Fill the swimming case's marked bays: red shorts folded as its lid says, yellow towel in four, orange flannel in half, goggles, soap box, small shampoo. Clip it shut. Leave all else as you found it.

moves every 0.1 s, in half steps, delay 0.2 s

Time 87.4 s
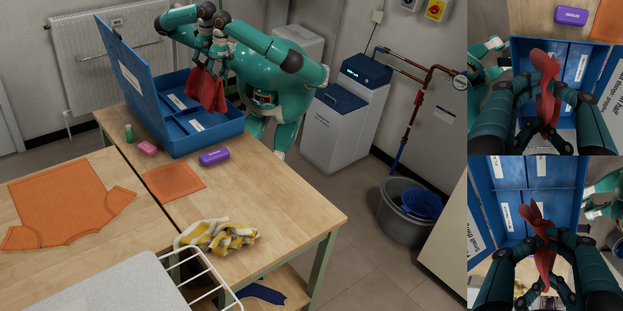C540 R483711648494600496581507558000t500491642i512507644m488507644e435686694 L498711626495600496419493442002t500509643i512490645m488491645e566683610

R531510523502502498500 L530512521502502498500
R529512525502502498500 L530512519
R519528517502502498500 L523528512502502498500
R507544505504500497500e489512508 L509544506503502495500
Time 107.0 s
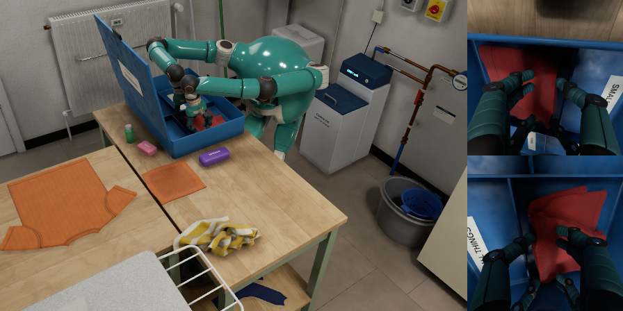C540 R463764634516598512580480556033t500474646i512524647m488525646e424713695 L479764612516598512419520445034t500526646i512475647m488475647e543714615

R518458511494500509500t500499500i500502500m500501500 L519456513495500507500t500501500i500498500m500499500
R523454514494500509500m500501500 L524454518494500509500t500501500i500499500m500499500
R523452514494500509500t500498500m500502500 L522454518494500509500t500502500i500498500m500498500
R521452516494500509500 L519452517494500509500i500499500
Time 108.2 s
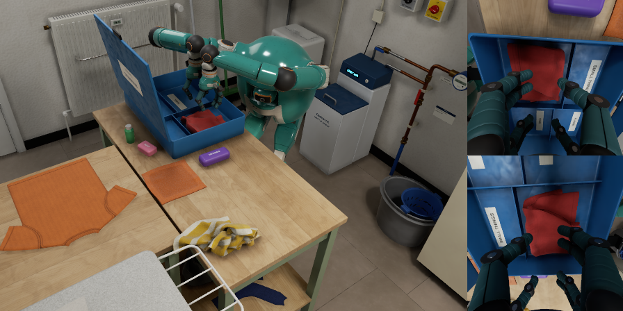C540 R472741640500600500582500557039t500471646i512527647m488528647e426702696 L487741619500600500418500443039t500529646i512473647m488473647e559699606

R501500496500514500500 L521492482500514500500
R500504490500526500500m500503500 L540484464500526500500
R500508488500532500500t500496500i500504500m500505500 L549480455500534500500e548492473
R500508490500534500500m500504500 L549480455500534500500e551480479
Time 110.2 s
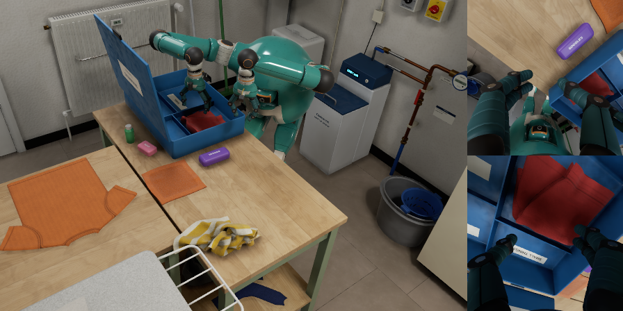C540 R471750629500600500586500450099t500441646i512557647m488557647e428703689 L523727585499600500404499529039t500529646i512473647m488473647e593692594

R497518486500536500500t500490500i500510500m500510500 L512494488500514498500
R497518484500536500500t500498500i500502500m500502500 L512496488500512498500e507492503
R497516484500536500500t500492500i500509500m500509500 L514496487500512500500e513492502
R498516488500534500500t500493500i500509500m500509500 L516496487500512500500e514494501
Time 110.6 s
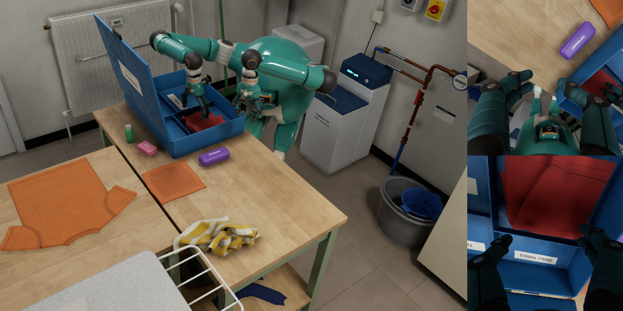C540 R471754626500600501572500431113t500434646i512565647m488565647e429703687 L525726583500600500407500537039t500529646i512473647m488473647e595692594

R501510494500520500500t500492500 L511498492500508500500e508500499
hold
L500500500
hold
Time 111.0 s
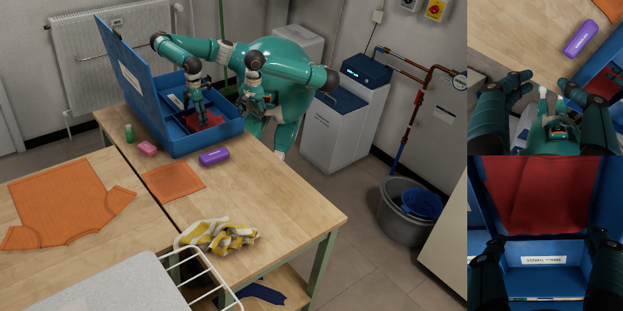C540 R471756624500600501557500418126t500426646i512574647m488574646e430703686 L528726581500600500410500544039t500529646i512473647m488473647e597692594

R498502500
R498514500
R498526500
R498532498
R500532498
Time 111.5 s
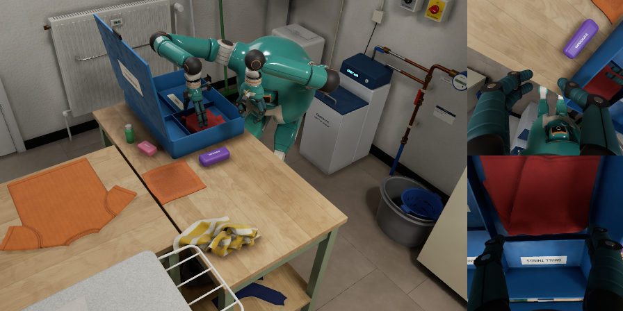C540 R470759624500600501558500418126t500425646i512574647m488574647e429705686 L528726581500600500410500544039t500529646i512473647m488473647e597692594

R502532500
R500532500
R498534500
R500532498
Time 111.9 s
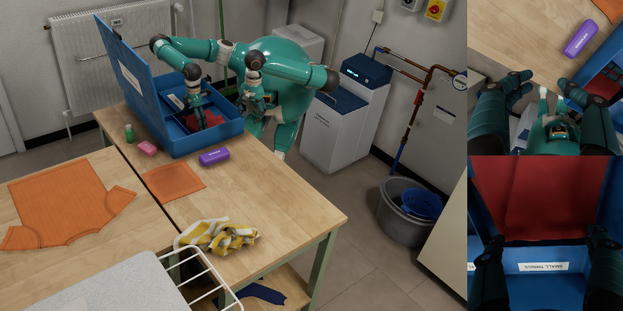C540 R471765624500600501558500418126t500425646i512574647m488574647e428708685 L528726581500600500410500544039t500529646i512473647m488473647e597692593

R500520498
R500506500
hold
R500500500
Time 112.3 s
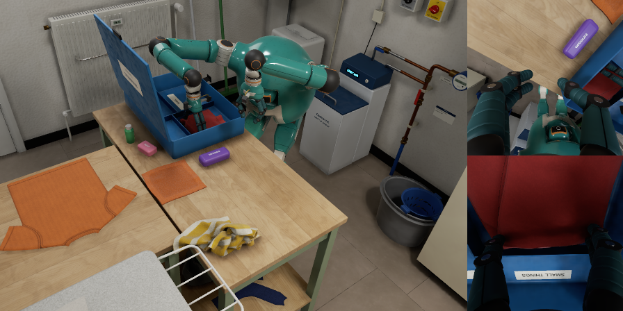C540 R470770624500600501558500418126t500425646i512574647m488574647e428710685 L528726581500600500410500544039t500529646i512473647m488473647e597692594

hold
R500506500
R500512500
R500514500
R500514500
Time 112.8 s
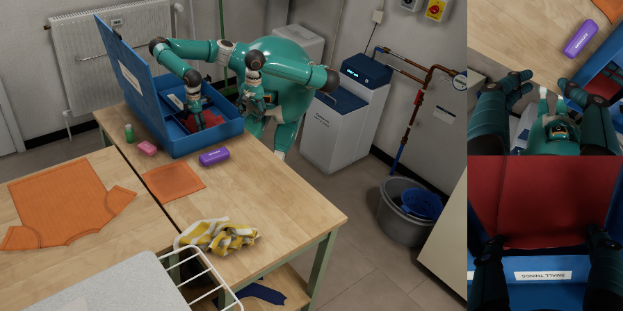C540 R470771624500600501558500418126t500425646i512574647m488574647e428710685 L528726581500600500410500544039t500529646i512473647m488473647e597692594

R500514500
R500512500
R500512500
Ri500499500
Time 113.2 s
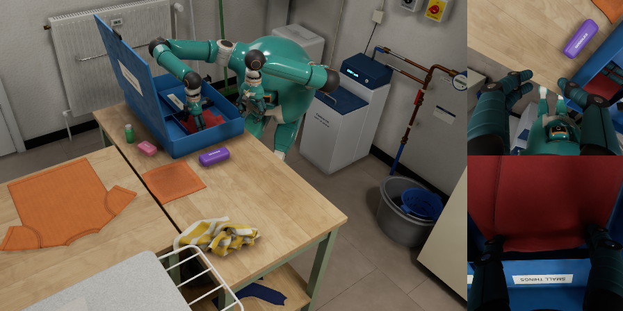C540 R470773624500600500558500418126t500424646i512575647m488575646e428711685 L528726581500600500410500544039t500529646i512473647m488473647e597692594

R498512500t500501500m500499500
Rm500498500
R498512502i500499500
Rm500498501
R498514500t500502501i500498500
hold
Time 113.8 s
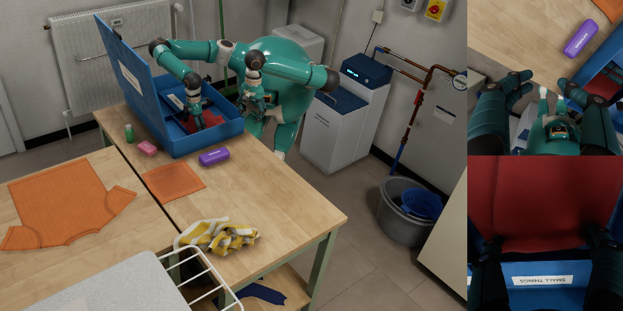C540 R470774624500600500558499418126t500424645i512574646m488575646e428711685 L528726581500600500410500544039t500529646i512473647m488473647e597692593

Rt500503501
hold
Ri500498501
Rt500503502m500497502
R500498500500500500500i500498502
R500480502502500502500t500504502
R503466504502502502500i500498501
R504452501
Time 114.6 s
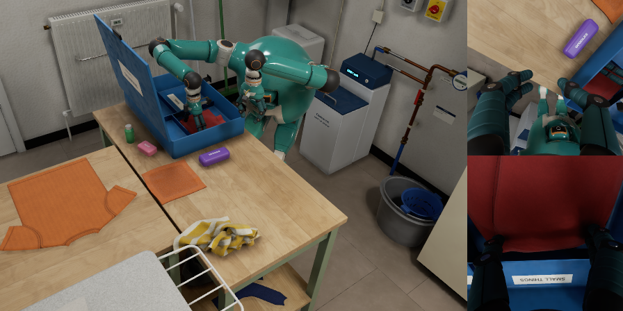C540 R470772624500600500558500418126t500426646i512574647m488573647e428711685 L528726581500600500410500544039t500529646i512473647m488473647e597692593

R504446501t500499499i500501499m500501499
R507446503t500498499
R507446505m500502499
R514444512
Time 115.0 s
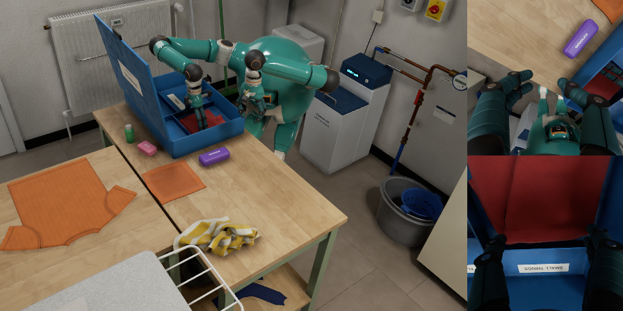C540 R472762624500600500557500418126t500426646i512573647m488573647e429707685 L528726581500600500410500544039t500529646i512473647m488473647e597692594

R521442516t500499500e511468502
R524442520
R524442520
R526444518
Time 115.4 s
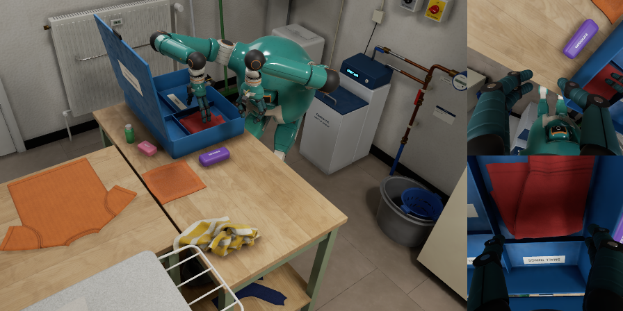C540 R475749628500600500557500418126t500425646i512574646m488574647e430701686 L528726581500600500410500544039t500529646i512473647m488473647e597692593

R526444518
R524444518
R523446516
R514466510
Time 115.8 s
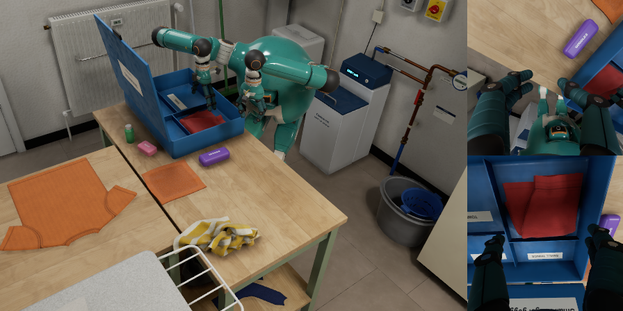C540 R481737632500600500557500418126t500425646i512574646m488574647e433696686 L528726581500600500410500544039t500529646i512473647m488473647e597692594

R505488503
hold
hold
hold
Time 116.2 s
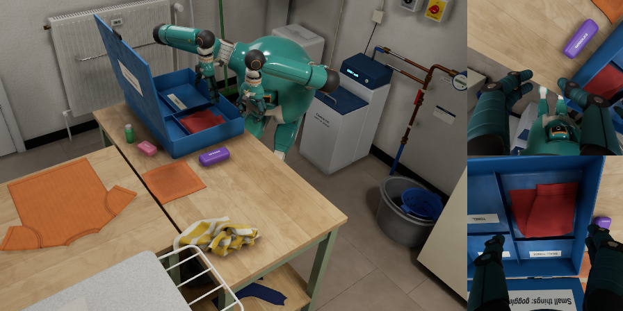C540 R482732633500600500557500418126t500425646i512574646m488574647e434694686 L528726581500600500410500544039t500529646i512473647m488473647e597692594

hold
B500501499
B501503498
B502506497
B503509496
B504511495
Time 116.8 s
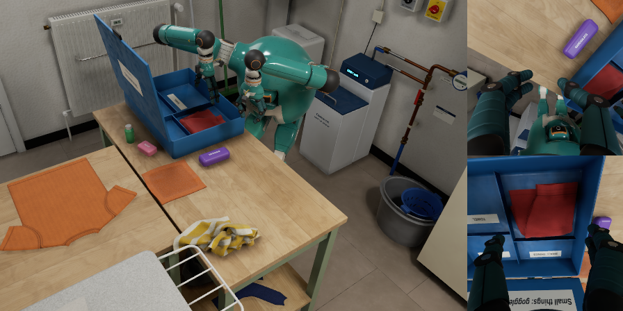C540 R483733632500600500557500418126t500425646i512574646m488574647e435694685 L528726580500600500410500544039t500529646i512473647m488473647e597692592

B505514493
B506516492
B507518491
B507520490
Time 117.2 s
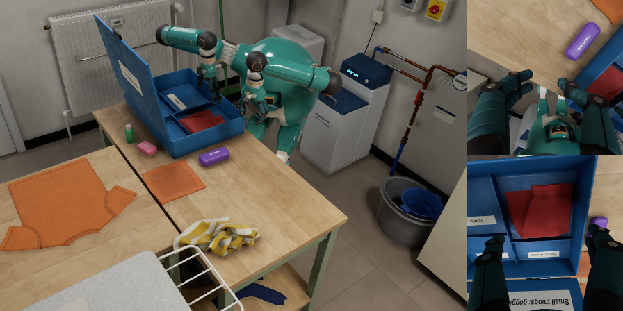C540 R486733629500600500555500416126t500425646i512574646m488574647e438694683 L530726576500600500411500546039t500529646i512473647m488473647e599692587

B508523488
B509525487
B509526486
B510528486
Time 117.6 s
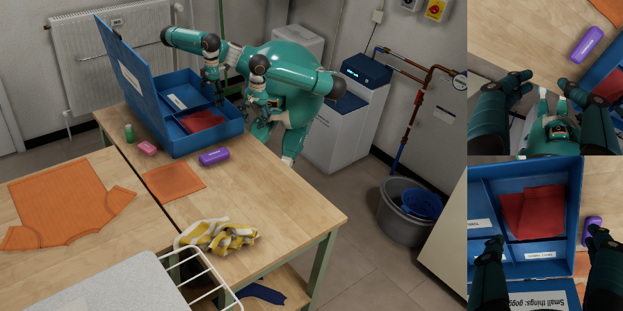C540 R490733625500600500552500415126t500425646i512574646m488574647e444694680 L532726570500600500413500549039t500529646i512473647m488473647e602692579

B511530485
B512532484
R502500498 B512533483
B512535482
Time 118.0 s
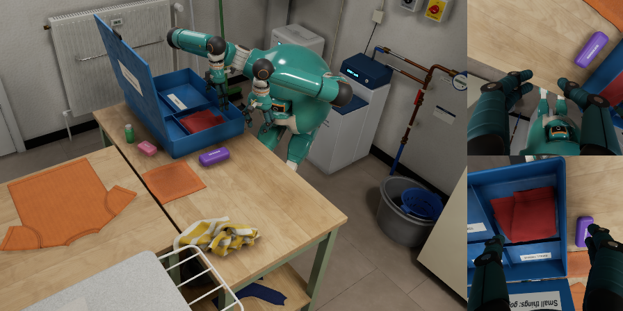C540 R495733618500600500548500412126t500425646i512574646m488574647e452694676 L535726562500600500415500553039t500529646i512473647m488473647e605692568

B513536482
B513537481
B514538480
B514538480
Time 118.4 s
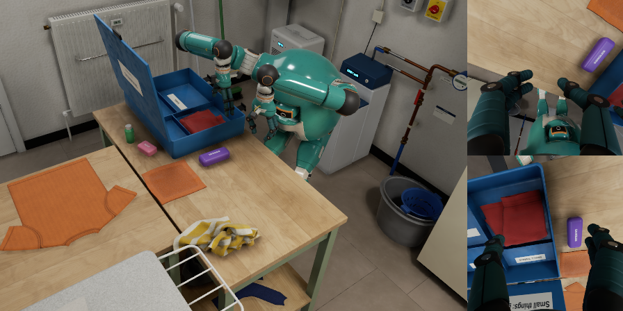C540 R501732610500600500543500410126t500425646i512574646m488574647e462694670 L538726552500600500418500557039t500529646i512473647m488473647e608692554

B514539480
B515540480
B515540480
B515541479
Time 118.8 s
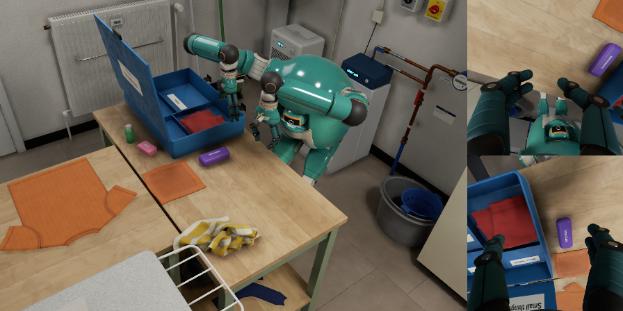C540 R507732601500600500538500407126t500425646i512574646m488574647e471694663 L540726541500600500422500562039t500529646i512473647m488473647e611692538

B515540479
B515540479
B514540480
B514540480
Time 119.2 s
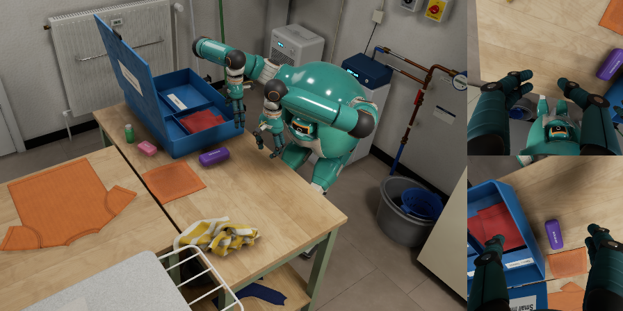C540 R513732591500600500532500405126t500425646i512574646m488574647e481694655 L542726529500600500426500567039t500529646i512473647m488473647e612692522

B514539480
B514538480
B514537481
B513536482
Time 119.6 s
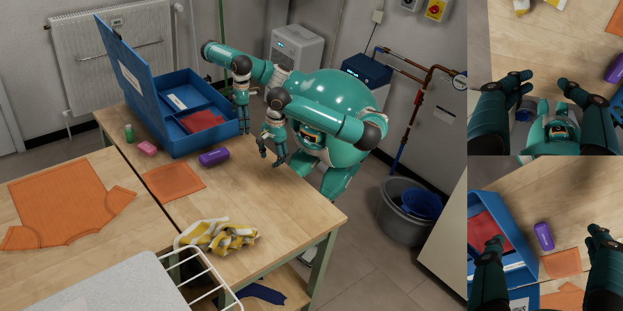C540 R519733580500600500525500403126t500425646i512574646m488574647e490694647 L543726516500600500430500572039t500529646i512473647m488473647e613692506

B513536482
B512534483
B512533483
B511531484
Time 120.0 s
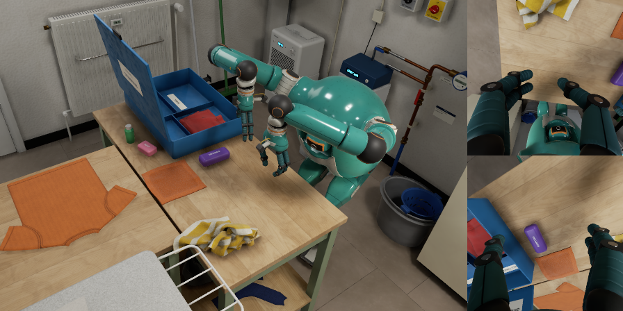C540 R522732572500600500521500402126t500425646i512574646m488574647e497694640 L544726507500600500434500575039t500529646i512473647m488473647e613692492

B510529485
B510527486
B509525487
B509524488
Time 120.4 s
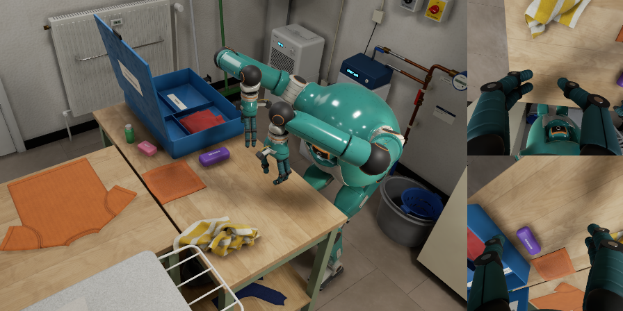C540 R525732564500600500516500401126t500425646i512574646m488574647e503694633 L543726497500600500438500578039t500529646i512473647m488473647e612692480

B508522489
B507519490
B506517492
B505515493
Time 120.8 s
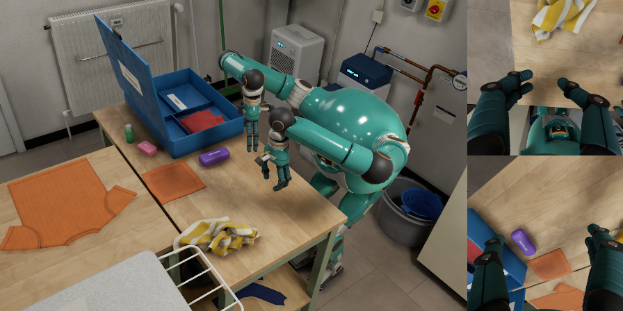C540 R527733558500600500513500401126t500425646i512574646m488574647e508694628 L543726491500600500440500580039t500529646i512473647m488473647e611692471

B504512494
B503509495
B502507496
B502505497
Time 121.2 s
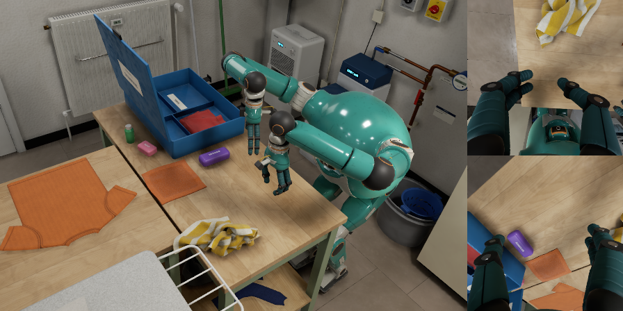C540 R528733555500600500511500401126t500425646i512574646m488574647e510694625 L543726488500600500442500581039t500529646i512473647m488473647e610692466

hold
hold
hold
hold
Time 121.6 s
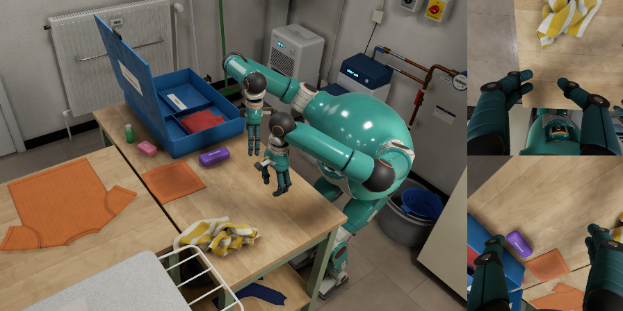C540 R528733554500600500511500401126t500425646i512574646m488574647e510694624 L543726487500600500442500581039t500529646i512473647m488473647e610692465

hold
R501502506500502500500t500502500i500497500m500498500 L476522504500506500500
R501504514500504500500t500509500i500494500m500491500 L453544511500512500500
R499506516500504500500t500510500i500494500m500490500 L444552514500514500500
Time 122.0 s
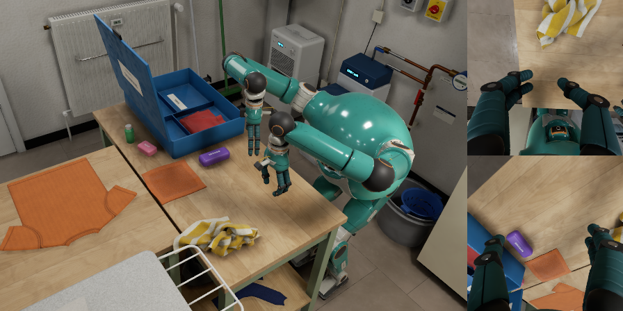C540 R528733555500600500510500401126t500425646i512573646m488573647e510694624 L541727487499600500443500582039t500529646i512473647m488473647e609692466

R499506514500504500500t500506499i500492500 L441548513500512500500t500499500i500501500m500501500
R501506514500506500500t500506500i500496501m500501500 L443546512500512500500
R503508514t500505502i500494502m500495501 L444546516500514500500t500498500
R501508516500504500500t500499500i500497500m500497500 L442546517500514500500t500499500
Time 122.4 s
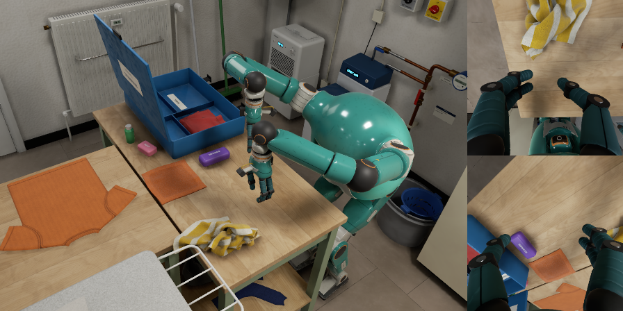C540 R528734558500600500507500400111t500436646i512564647m488564647e510695628 L529738490500600500451500587038t500528646i512473647m488473647e598698471

R499506516500504500500t500505499i500490499m500490499 L439548513500514502500m500501500
R499506516500506500500t500508499i500491499m500491499 L441552511500514502500
R500508512500506500500t500509499i500490499m500490499 L447554510498512500500
R499508506500506500500t500507500i500488500m500488500 L463550507
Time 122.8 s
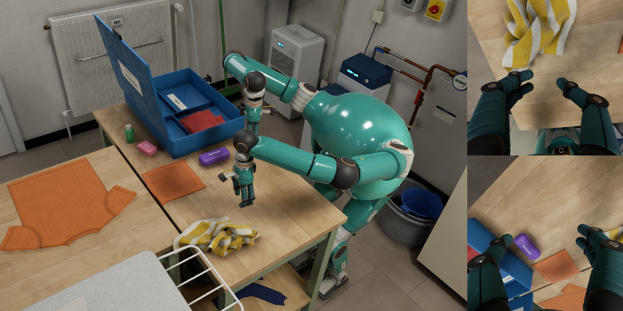C540 R528735561500600500503500400096t500442646i512555647m488555647e511696631 L516748493500600501461500592036t500527646i512474647m488474647e588704480

R496506499500506500500t500506500i500488500m500487500 L478544504500502502500
R493506495500508500500t500506500i500488500m500487500 L487542498
R493506495500508500500t500507500i500488500m500488500 L487542496
R493508497500508500500t500508500i500488500m500488500 L485540497
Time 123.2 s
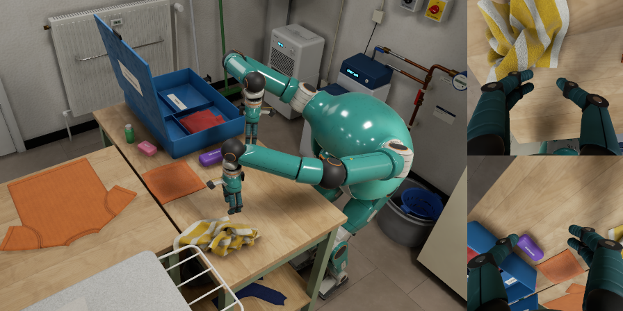C540 R527737562500600500497500400071t500451646i512540647m488539646e510696632 L510760494500600501464500593036t500527646i512474647m488474647e583710484

R495506497500506500500t500509500i500490500m500494500 L487538498
R497504496500504500500t500509500i500495500m500495500 L491524497
Rt500512500i500497500m500496500
Rt500504500i500497500
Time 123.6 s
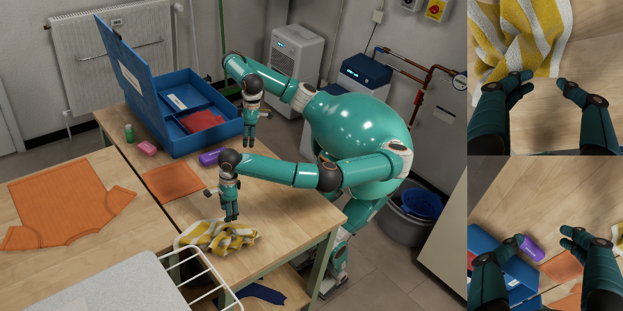C540 R526738561500600500493500400053t500460646i512530647m488531647e510697632 L508766493500600500464500593036t500527646i512474647m488474647e582714485

Rt500512498i500489498m500489498
Rt500504500i500499500m500499500 L502500502t500499500i500501500m500501500
Rt500508498i500496499m500496499 L514508508
Rt500500501i500505501m500504501 L525518514
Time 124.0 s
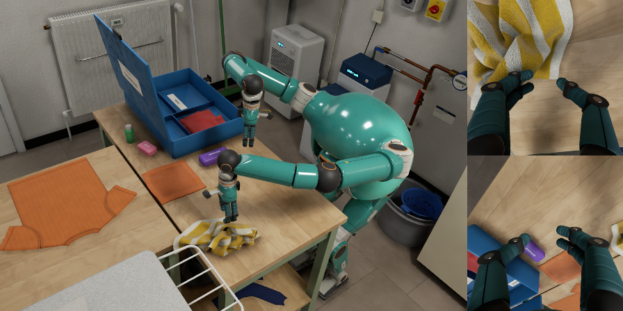C540 R526738561500600500493500400035t500471645i512523646m488524646e510697632 L508766493500600500464500593036t500527646i512474647m488474647e582714485

L530524519t500499500i500501500
Rt500498501 L528524519
L517524513
L505522503
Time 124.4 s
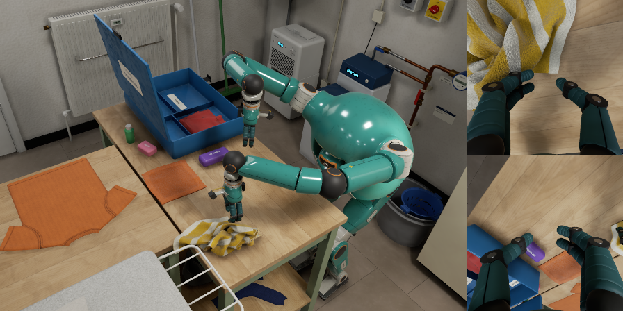C540 R526738561500600500493500400038t500471646i512527647m488527647e510697632 L513770497500600500464500593034t500526646i512475647m488475647e586715478

L498520498
L495518497
L491512494
L484506493
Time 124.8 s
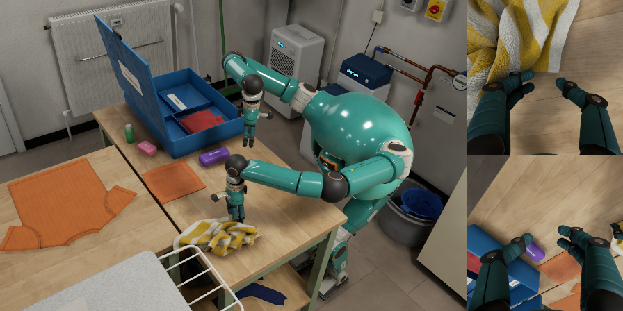C540 R526738561500600500493500400039t500471646i512528647m488527647e510697632 L513775497500600500464500593034t500526646i512475647m488475647e586717478

L480502491
L478500492i500501500
L478498490
L482500491
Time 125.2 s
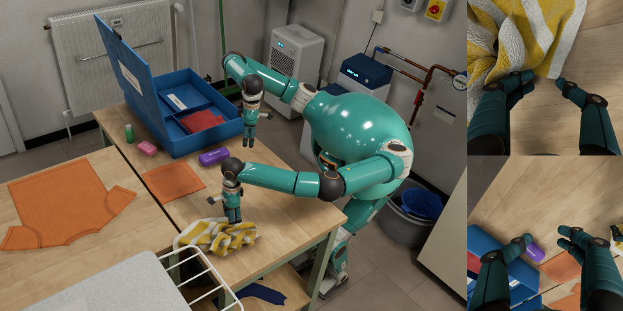C540 R526738561500600500493500400039t500471646i512528647m488527647e510697632 L510776495500600501464500593034t500526646i512475647m488475647e583719481

L489500494
hold
hold
Li500500499
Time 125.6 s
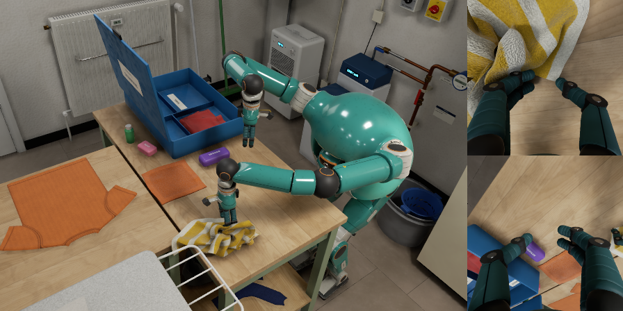C540 R526738561500600500493500400039t500471646i512528647m488527647e510697632 L507775494500600500464500593033t500526646i512476647m488475647e581719484

hold
L500504500
L500506500i500499500
L500508500
L500508500
L500508500i500499501
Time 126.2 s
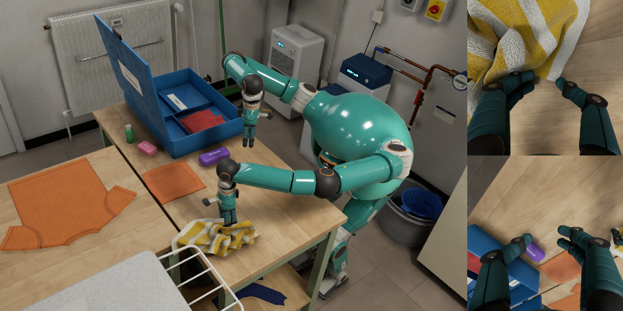C540 R526738561500600500493500400039t500471646i512528647m488527647e510697632 L507776494500600500464500593033t500526646i512476646m488475647e581719484

hold
L500508500
hold
hold
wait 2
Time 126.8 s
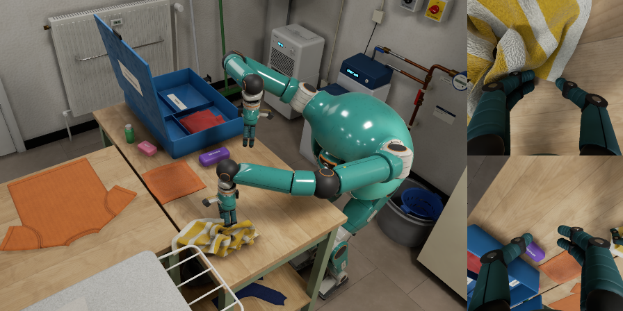C540 R526738561500600500493500400039t500471646i512528647m488527647e510697632 L507777494500600500463500593033t500525646i512476646m488475647e581720484

Lt500497499i500501500m500503499
Lt500490497i500506499m500508498
Lt500484495i500511498m500512497
Lt500485495i500512497m500511497
Lt500485494i500513496m500512496
L500506502t500493498i500508498m500507498
Lt500500502i500502501m500502501
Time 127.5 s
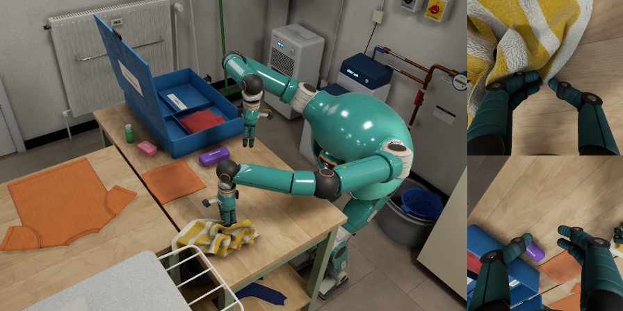C540 R526738561500600500493500400039t500471646i512528647m488527647e510697632 L507777494500600500463500593006t500509640i512486643m488487643e581720484

L500504500t500504503i500500502m500498502
L500506500t500505503i500499502m500497502
Lt500505503i500498502m500497502
Lt500504502i500497502m500497502
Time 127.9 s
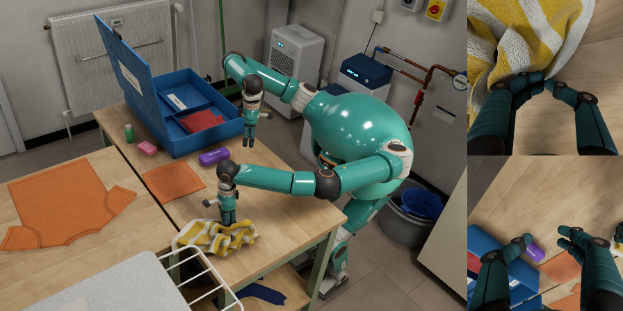C540 R526738561500600500493500400039t500471646i512528647m488527647e510697632 L507777494500600500463500593002t500508642i512489644m488490644e581720484

Lt500503502
Lt500503501m500498501
Lt500504502i500495503m500497501
Lt500505501i500494503m500495501
Lt500505501
Lt500505501i500493503m500496501
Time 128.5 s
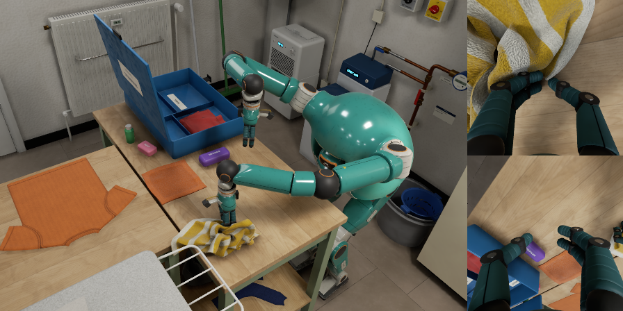C540 R526738561500600500493500400039t500471646i512528647m488527647e510697632 L507777494499600500464500593009t500514645i512488644m488487646e581720484

Lt500504501i500492503
Lt500498500i500497502m500501500
Lt500493498i500501501m500505499
Lt500488495i500505499m500509497
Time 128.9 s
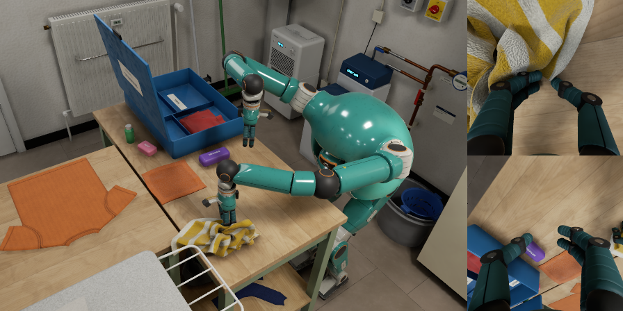C540 R526738561500600500493500400039t500471646i512528647m488527647e510697632 L507777494499600500464500593015t500518645i512488645m488484646e581720484

L502506500t500488495i500506499m500509497
L500506502t500487494i500509497m500511496
Lt500491497
L500506500t500488494i500511496m500510496
